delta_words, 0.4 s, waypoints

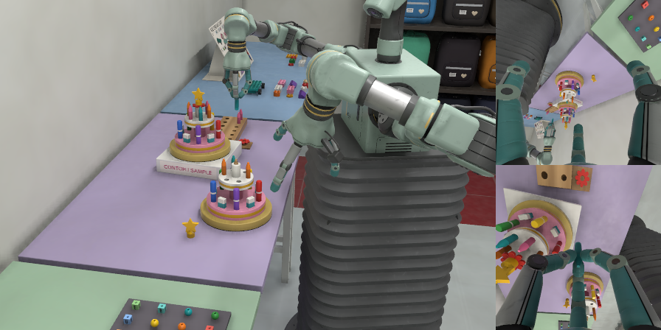R -34 586 1795, 0 100 0, 82 0 -58, 7, tips 0 -12 146, 10 6 146, -10 6 146. L 102 489 1046, -20 91 37, -55 21 -81, 142, tips 0 82 147, 71 -41 147, -71 -41 147. Base. Camera 831, 0 43 90, 100 -1 0

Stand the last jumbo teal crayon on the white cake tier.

R right 6 down 1 near 187 cw 3 close 7t500512493i484490489m517491489 L right 0 B500500500
